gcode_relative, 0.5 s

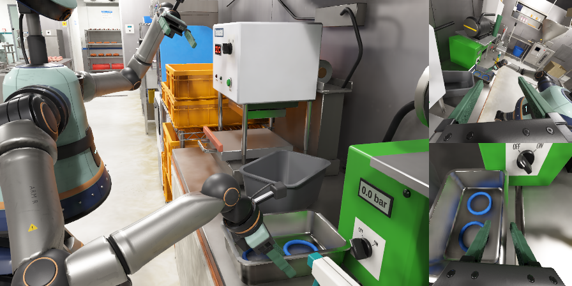R 521 -361 868, 61 9 -79, -1 -99 -12, 44. L 399 164 1295, 7 -93 -35, -87 -23 43, 80. Camera 246 -894 1308, 22 92 -31, 97 -24 0

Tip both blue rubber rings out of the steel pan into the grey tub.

T1 G91 G1 X6.6 Y1.5 Z-9.3 A0.0 B0.0 C0.0 S3.7
T2 G91 G1 X0.0 Y0.1 Z0.0
